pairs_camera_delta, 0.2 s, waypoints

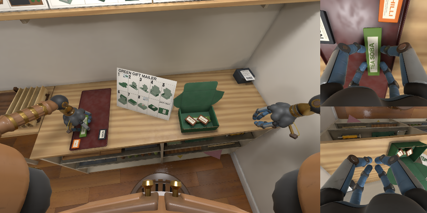R 571 80 812, -28 32 91, -74 -67 1, 18, tips 0 -19 179, 18 0 178, 0 19 178, -19 0 179. L -539 131 986, 0 54 84, -61 67 -43, 61, tips 0 40 178, 42 -2 178, 2 -41 178, -40 2 178. Base. Head 1 57. Camera 922, 0 -54 -84

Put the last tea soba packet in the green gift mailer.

R: position x=+0 y=+0 z=+0 grip=+1 thumb thumb_x=+0 thumb_y=+0 thumb_z=+0 index index_x=+0 index_y=+0 index_z=+0 middle middle_x=+0 middle_y=+0 middle_z=+0 ring ring_x=+0 ring_y=-1 ring_z=+0 | L: position x=-1 y=-1 z=-1 rotation rx=+0.2 ry=-0.2 rz=+0.0 grip=-23 thumb thumb_x=+0 thumb_y=-21 thumb_z=-10 index index_x=-31 index_y=+3 index_z=-15 middle middle_x=-2 middle_y=+28 middle_z=-13 ring ring_x=+27 ring_y=-3 ring_z=-13 | base forward=+0 left=+0 turn_left=+0.0
